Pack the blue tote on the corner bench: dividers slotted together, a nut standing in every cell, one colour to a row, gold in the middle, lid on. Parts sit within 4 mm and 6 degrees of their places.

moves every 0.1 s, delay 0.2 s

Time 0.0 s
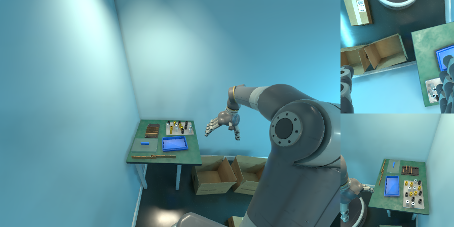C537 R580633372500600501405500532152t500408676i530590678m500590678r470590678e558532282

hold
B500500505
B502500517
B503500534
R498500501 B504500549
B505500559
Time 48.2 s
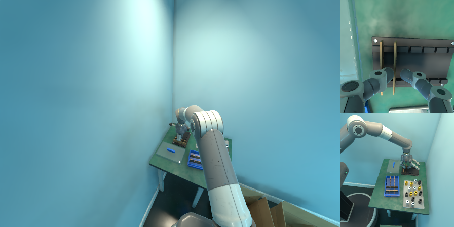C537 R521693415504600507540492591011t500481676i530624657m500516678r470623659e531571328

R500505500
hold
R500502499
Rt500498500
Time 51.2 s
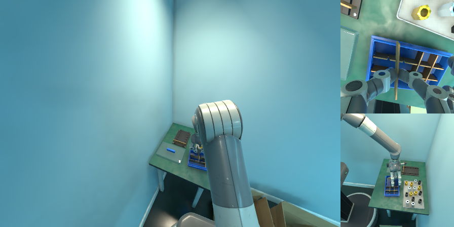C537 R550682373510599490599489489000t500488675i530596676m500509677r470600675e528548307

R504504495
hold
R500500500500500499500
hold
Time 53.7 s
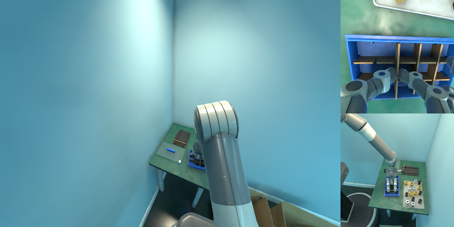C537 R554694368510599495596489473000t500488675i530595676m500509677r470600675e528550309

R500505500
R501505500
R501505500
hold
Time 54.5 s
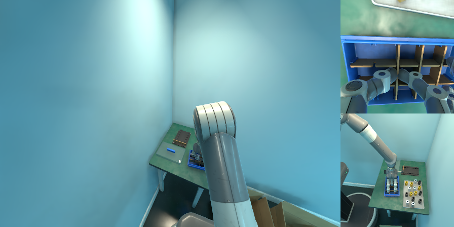C537 R554697368510599496596489473000t500489675i530595676m500509678r470600675e528552311

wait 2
R500500499t500506497m500491496
Rt500501500m500498500
Rt500499500m500501500
Rt500498500m500502500
R501500500t500496500m500503500
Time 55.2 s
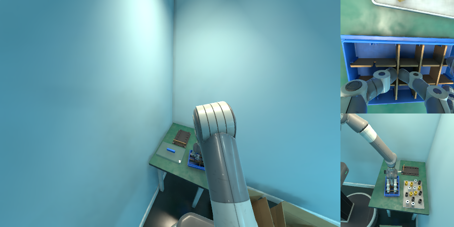C537 R554697368510599496596489473000t500488675i530595676m500510678r470600675e528552311

Rm500503500
Rt500497500
Ri500508496m500502500r500507496
Ri500519490m500502500r500514491
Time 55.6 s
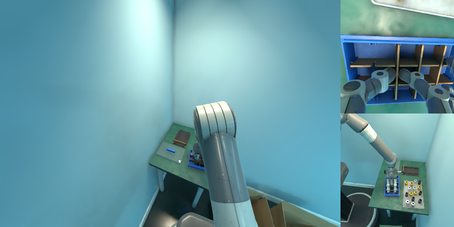C537 R554697368510599495596489473004t500485675i530595676m500513678r470600675e528552311

Rt500499500i500520488r500518488
R500496500i500516489r500516488
R500487500i500510492r500511491
R497479502500496500500i500509493r500507494
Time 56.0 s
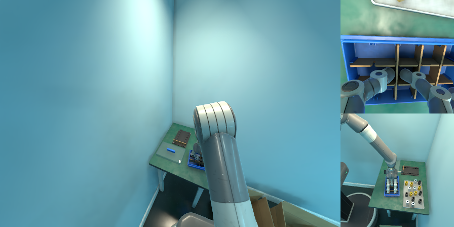C537 R554697368510599496596489473008t500483675i530611668m500515678r470612667e528552311

R490476510500488500500i500506495
R484479519500480500500
R480486524500475500500r500501499
R477492526500473501500i500502498
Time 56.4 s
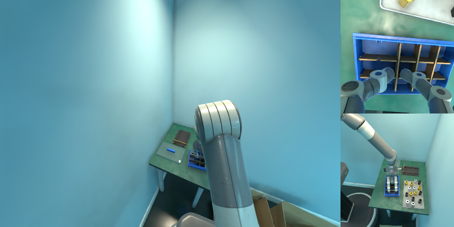C537 R552689370511599497598489481009t500483675i530624658m500515678r470624658e528548307

R476495528500473501500
R476497528500473501500
R476499528500473501500i500504497
R476500528500474501500
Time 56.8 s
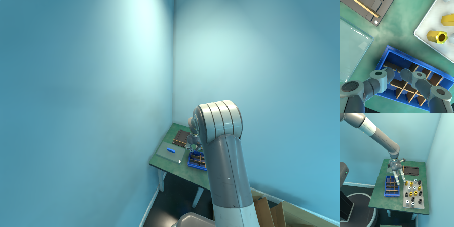C537 R542684381510599501597490521009t500483675i530622659m500515678r470624657e528549308

R476501528500474501500i500502498
R476502528500474501500
R477504528500474501500
R479506526500475501500
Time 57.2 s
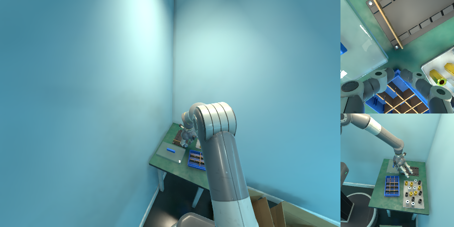C537 R531684394508600504580491559009t500483675i530625657m500515678r470624657e529554313

R482507522501478501500
R486508516501483501500
R489508511500487501500
R493507507500491500500
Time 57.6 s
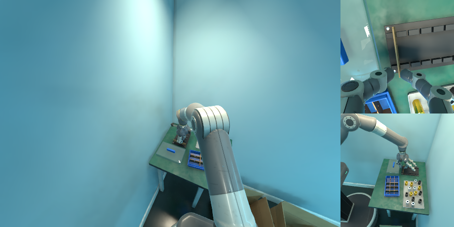C537 R522687405505600506552492585009t500483675i530625657m500515678r470624657e530561320

R497504503501496500500
hold
hold
hold
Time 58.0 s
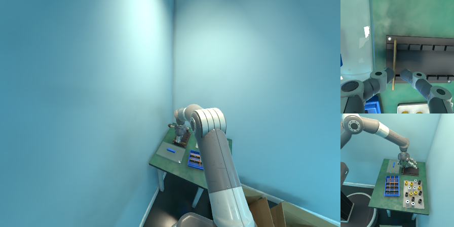C537 R519690408504600507539492592009t500483675i530625657m500515678r470624657e530565323

R499507498
R498513497
R498514498
R499511499
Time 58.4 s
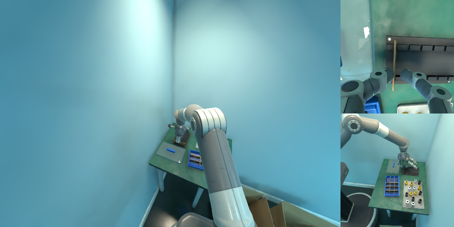C537 R518691408504600507539492591009t500483675i530625657m500515678r470624657e530565323

R500507499
hold
hold
hold
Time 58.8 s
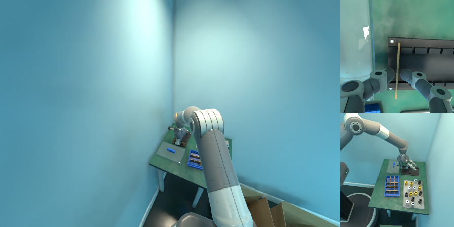C537 R518696407504600507540492591009t500483675i530625657m500515678r470624657e529568325

Rt500504500m500495500
hold
Rm500495500
Rt500504501m500495500
Rt500504501m500498500
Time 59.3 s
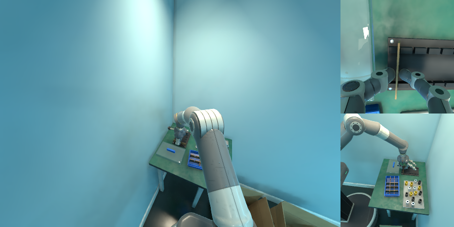C537 R518696407504600507540492591004t500485675i530625657m500512678r470624657e529568325

Rt500501499m500497498
Rt500504497i500496504m500490495r500496503
Rt500508495i500493506m500483492r500493506
R500494500t500510495i500493506m500482492r500492506
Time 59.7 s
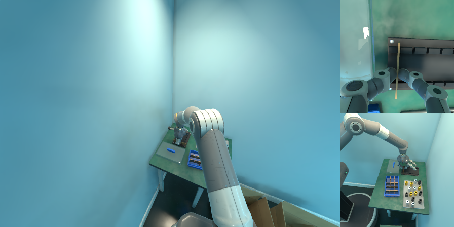C537 R518696407504600507540492591000t500487676i530625657m500511679r470624657e529568325

R500484499i500492506r500492506
R502476496500504500500i500492506r500492506
R506473491500511501500i500492506m500484493r500492505
R510475485501518501500i500492505r500492505
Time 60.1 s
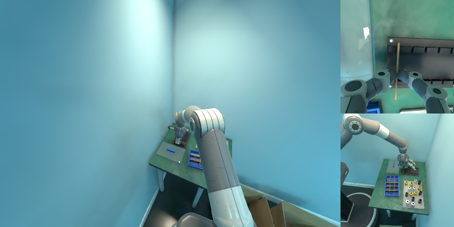C537 R518692407504600508540492591000t500488675i530617663m500509677r470616664e529566323

R514482479501524501500i500492505r500492505
R516489476501526501500i500492505r500492505
R518493475501527500500i500492504r500492505
R518496474501527500500r500491504
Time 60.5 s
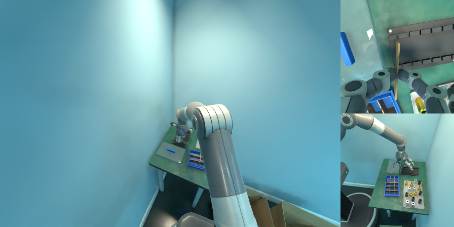C537 R522682401505600508562491578000t500488675i530607670m500509678r470606670e529556316

R518497472501527500500
R518499472501526500500i500495502r500496502
R517500473502526500500
R518501474501527499500
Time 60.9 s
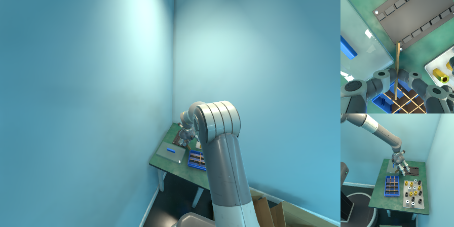C537 R530680390507599508589490545000t500488675i530599674m500509678r470596675e528549307

R518503474501527499500
R517505476501525499500
R516506478501522499500
R513508483501518499500
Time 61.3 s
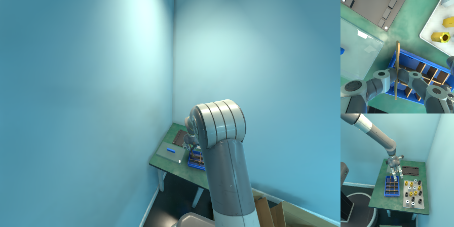C537 R538681378510599507599489505000t500488675i530595676m500509678r470595676e525544301

R508509489500514499500
R505507494500509499500
hold
hold
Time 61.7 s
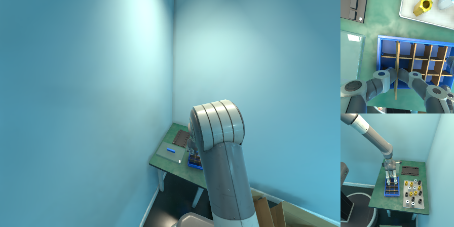C537 R544684371513599505596489476000t500488675i530595676m500509678r470595676e523544299

R500500500
hold
R500501500500501500500
R501503501500501501500
R501505502
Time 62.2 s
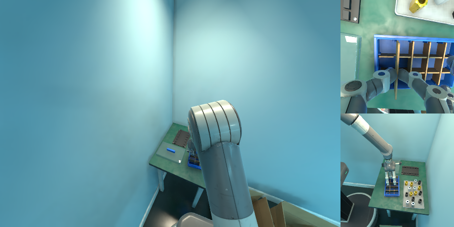C537 R544685370514599505596488473000t500488675i530595676m500509678r470595676e522544300

R501505501500500501500
R499505499
R499505498
R500505498
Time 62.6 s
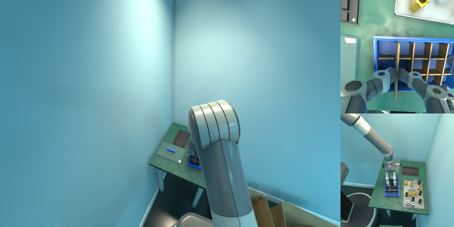C537 R544687370513599504596489472000t500488675i530595676m500509678r470595676e523545301

R500505499
R500505500499500500500
R501505501497500501500
R501505502495500502500
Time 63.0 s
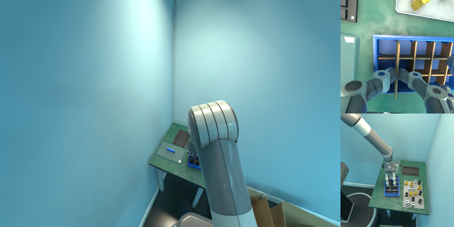C537 R544689370512599505596489472000t500488675i530595676m500509678r470595676e523546302

R501505502495500502500
R501505501496500501500
R501505502498500501500
R501505501
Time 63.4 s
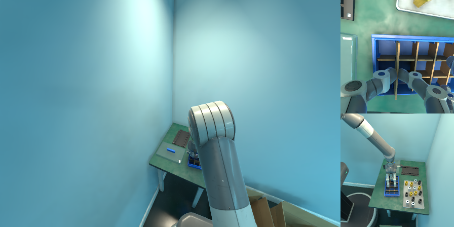C537 R544691370510599498596489473000t500488675i530595676m500509678r470595676e524549306

R500505500
R499505500
R500506500
R500505500
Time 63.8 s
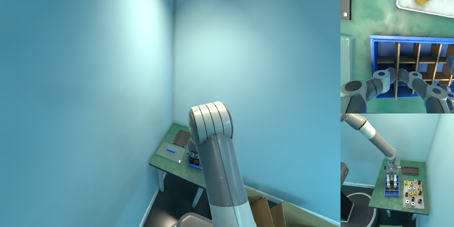C537 R545694371510599496596490473000t500488675i530595676m500509678r470595676e524551309

R500504499
R500505499
R500505500
R500504501
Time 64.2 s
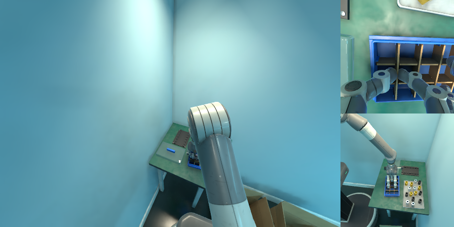C537 R544696370510599497596490473000t500488675i530595676m500509678r470595676e524552310

hold
R500500500
hold
hold
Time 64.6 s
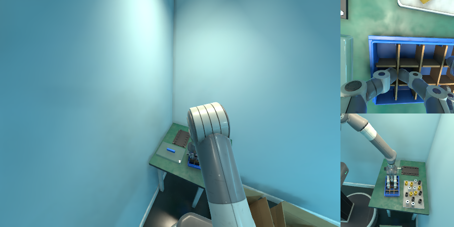C537 R544697371510599497596490473000t500488675i530595676m500509678r470595676e524553311

hold
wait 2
R500500499t500508497m500485493
R500500499500500499500t500504498m500493497
Rt500499500m500501500
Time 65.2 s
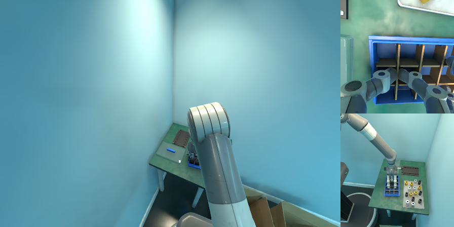C537 R544697371510599497596490473000t500488675i530595676m500509678r470595676e524552310

Rt500498500m500502500
Rt500497500m500503500
Rt500497500m500503500
hold
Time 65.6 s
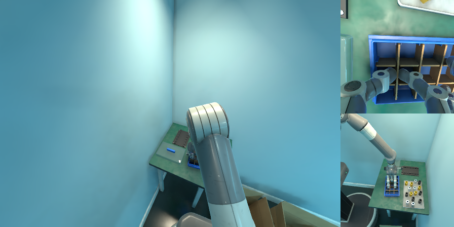C537 R544697370511599497596489473001t500487675i530595676m500511678r470595676e523552310

R500498500t500496500i500502499m500504500r500502499
R499489500t500485501i500515492m500512500r500515492
R499478500t500485501i500517491r500517491
R501467502t500491501i500516490r500516490
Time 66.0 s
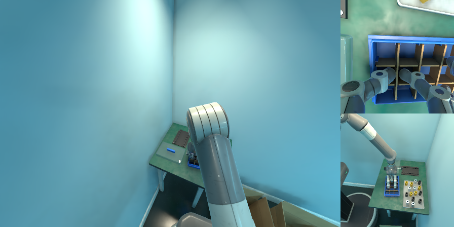C537 R544697370510599497596489473006t500484675i530595676m500514678r470595676e523552310

R504461508500498501500i500515489r500514490
R511469527500493501500i500513490r500512490
R519483546499490501500m500501500r500509492
R522495556499489501500r500505495
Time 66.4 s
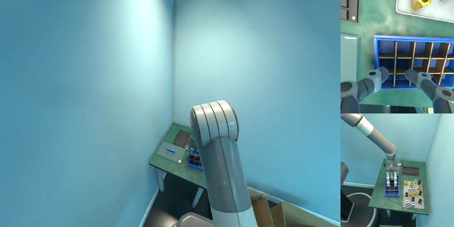C537 R545683372510599497596490474029t500472676i530615665m500525678r470615665e525546303

R523499557500488502500
R521502552501489502500i500501499r500502499
R521507549501490501500r500501500
R519510544501491501500
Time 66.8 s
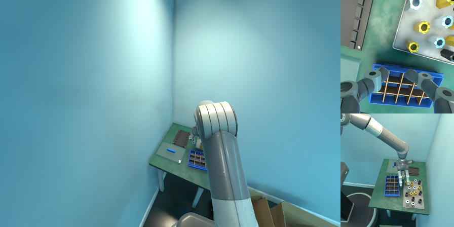C537 R554679394509600498599491491030t500472676i530624658m500525678r470623657e532555315

R517511538501492501500
R514511529501493501500
R511511523501494501500
R507510517502496501500
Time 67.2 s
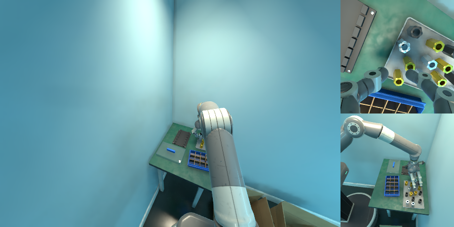C537 R562682414507600499600493505030t500472676i530624657m500526678r470625657e539570327

R504509511501497501500
R502505505
R500502502501500500500
hold
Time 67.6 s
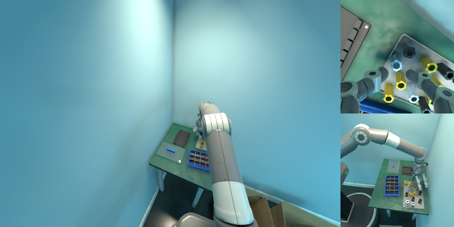C537 R565687422506600499599494512030t500472676i530624657m500526678r470625657e543579333

hold
R500506500500499500500
R499512500500498500500
R498513500
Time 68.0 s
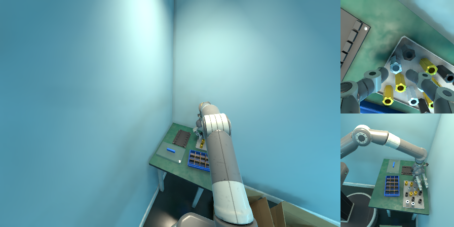C537 R565687422506600500599494512030t500472676i530624657m500526678r470625657e543579333

R499510500
hold
R500501500
hold
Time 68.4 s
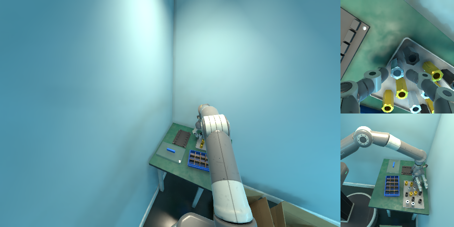C537 R565692422506600500599494514030t500472676i530624657m500526678r470625657e543581334

hold
Rt500504500m500496500
Rt500505500m500495500
Rt500505500m500495500
Rt500505500m500495500
Rt500505500m500499500
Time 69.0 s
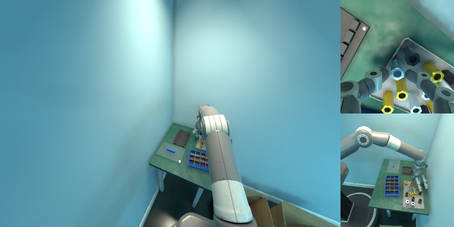C537 R565692422506600500599494514025t500474676i530624657m500523678r470625657e543581334

Rt500503499m500495498
Rt500507497i500495505m500487495r500497503
Rt500511495i500493506m500479492r500493506
R500498500t500512495i500493506m500479492r500491508
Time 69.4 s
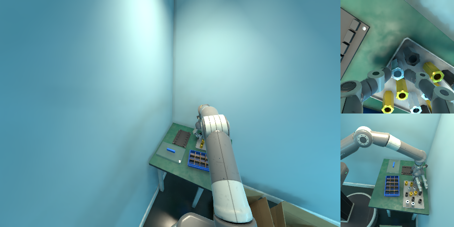C537 R565692422506600500599494514020t500478676i530624657m500522679r470625657e543581334

R500488500t500513495i500492506m500479492r500492506
R500477499i500492506r500492506
R495469490500501500500i500492506r500494504
R489468477500503500500i500492505r500498501
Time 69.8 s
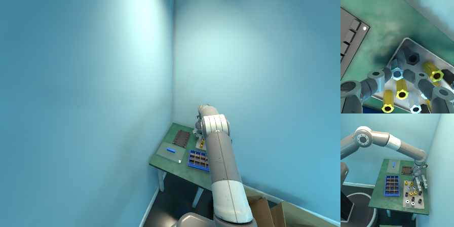C537 R565691422506600500599494514018t500478676i530617664m500520678r470615665e543580333

R483473462500506500500i500492505
R479482450500507500500
R475489445499507500500i500494504r500504497
R473493443499508500500
